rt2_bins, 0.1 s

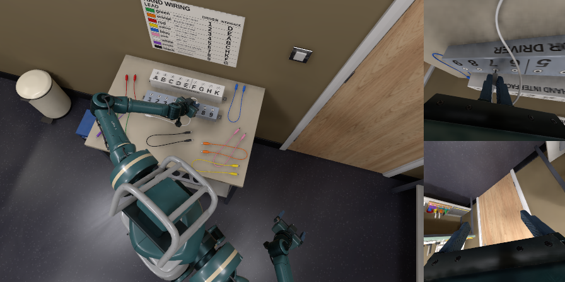R 410 -329 99, 71 0 -71, 0 100 0, 110. L 494 399 71, 70 10 -70, -13 99 0, 11. Base. Camera 63 -134 1344, 26 24 -93, 74 -68 3

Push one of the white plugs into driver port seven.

0 128 128 128 128 128 128 0 128 128 126 128 128 128 255 128 128 128
